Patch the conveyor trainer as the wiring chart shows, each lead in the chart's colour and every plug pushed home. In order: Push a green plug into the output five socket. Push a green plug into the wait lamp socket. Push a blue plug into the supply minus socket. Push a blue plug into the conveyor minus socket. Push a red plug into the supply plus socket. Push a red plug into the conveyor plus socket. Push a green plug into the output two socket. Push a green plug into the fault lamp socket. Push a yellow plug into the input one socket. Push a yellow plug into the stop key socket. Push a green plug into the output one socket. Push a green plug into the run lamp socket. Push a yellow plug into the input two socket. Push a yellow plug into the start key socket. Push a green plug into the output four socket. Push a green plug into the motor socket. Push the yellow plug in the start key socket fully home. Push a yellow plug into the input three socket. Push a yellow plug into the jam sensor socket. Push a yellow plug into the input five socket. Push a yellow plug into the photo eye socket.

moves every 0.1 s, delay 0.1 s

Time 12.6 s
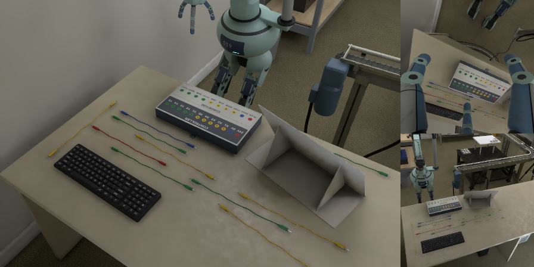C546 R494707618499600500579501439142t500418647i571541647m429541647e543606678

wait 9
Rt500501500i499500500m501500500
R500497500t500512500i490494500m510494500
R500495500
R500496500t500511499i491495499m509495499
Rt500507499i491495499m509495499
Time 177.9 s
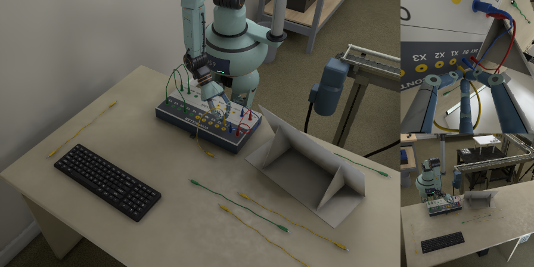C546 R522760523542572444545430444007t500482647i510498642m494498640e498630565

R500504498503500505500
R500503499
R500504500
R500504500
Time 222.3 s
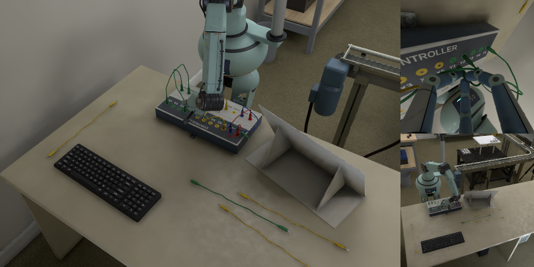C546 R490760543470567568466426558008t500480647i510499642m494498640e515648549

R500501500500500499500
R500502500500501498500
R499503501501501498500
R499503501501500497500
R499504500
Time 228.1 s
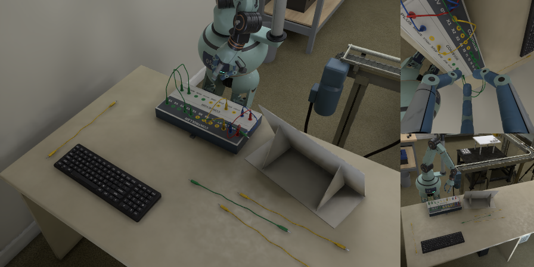C546 R518721540465593505406465495025t500480647i518510647m482510646e531599595

R525497504502475488500
R517499502502483492500
R507500500501493496500
hold
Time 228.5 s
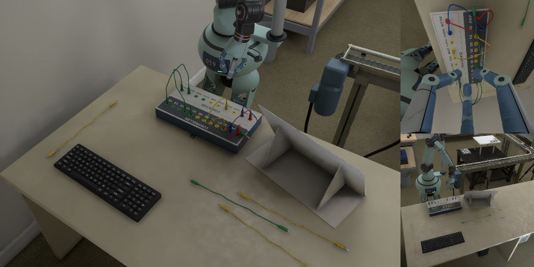C546 R528719542478598497410479462025t500480647i518510647m482510646e530596602

hold
R509500502502489496500
R519500504504479492500
R524500504506475490500
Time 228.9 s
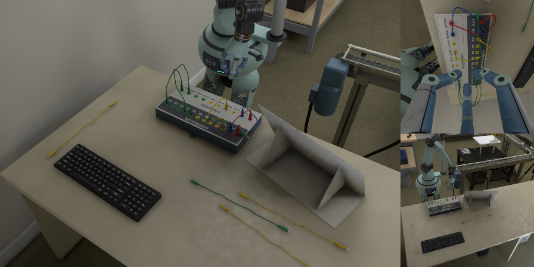C546 R530719542482598497412483455025t500480647i518510647m482511646e530596603

R524500503507474490500
R524501502507474491500
R524502502508474492500
R524505502509474493500
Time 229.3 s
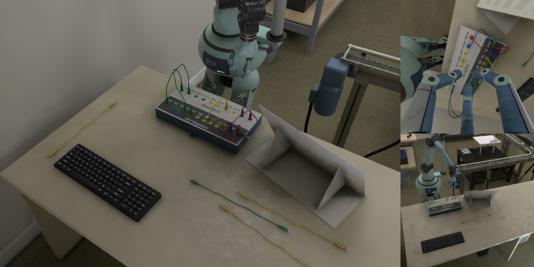C546 R540720544495600502435499424025t500480647i518510647m482511646e531597602

R524507502510474493500
R524509502511474494500
R523512501511474496500
R521516501511474497500
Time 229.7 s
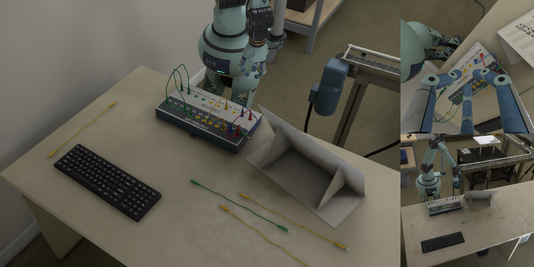C546 R551722545501599517469516406025t500480647i518510647m482511646e535600594

R519519501511474498500
R517521501511474499500
R515524501511474500500
R514527501511474501500
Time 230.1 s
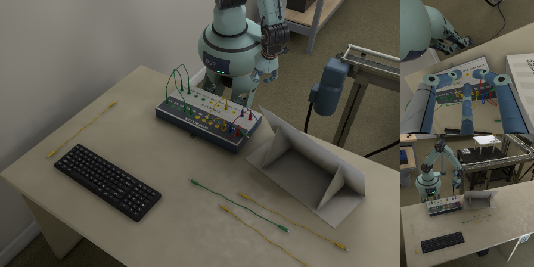C546 R560731546492594534513535407025t500480647i518510647m482511646e545611577

R512528501510474502500
R510530501510474503500
R509532501510474505500
R509534501509473506500
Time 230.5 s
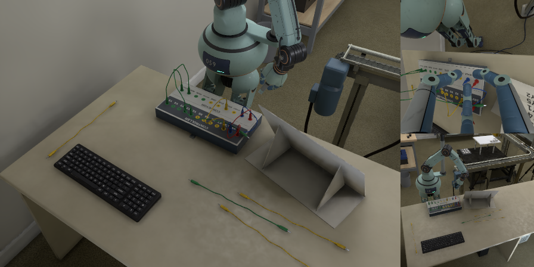C546 R564742546476588541541548423025t500480647i518510647m482510646e554621569

R509536501508473506500
R509539502507474507500
R510541502506475508500
R510540502505479507500
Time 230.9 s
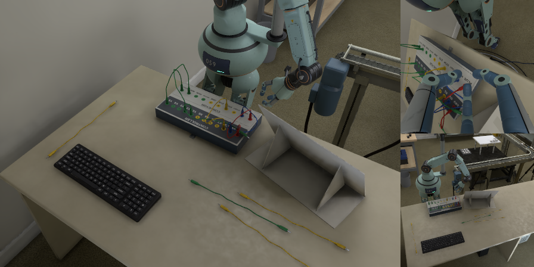C546 R567757546451579538562562451025t500480647i518510647m482511646e569637562

R508536502503484505500
R506529502501491503500
R504520501500496501500
R502511500
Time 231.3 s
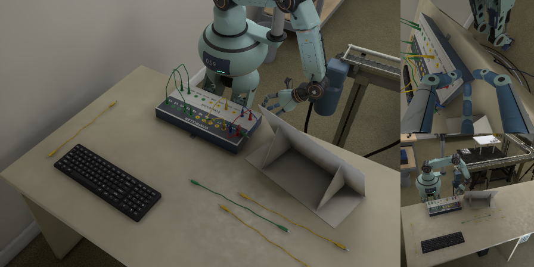C546 R571772547436572529565570471025t500480647i518510647m482510646e581653560

hold
hold
hold
R501493496
